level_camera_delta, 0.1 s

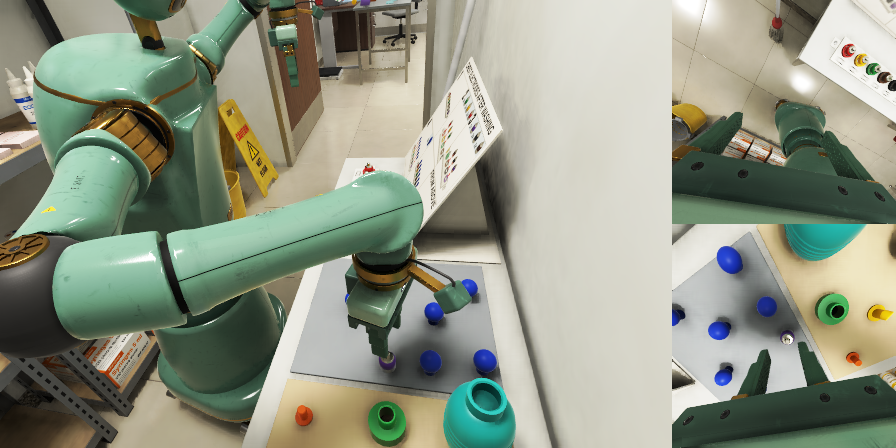R 23 414 287, 0 100 0, -46 0 -89, 39. L -137 240 971, 0 100 0, 10 0 -99, 110. Camera 489, -7 61 79, 99 11 0

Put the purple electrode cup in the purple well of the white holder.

R501506493499501500500 L500500500
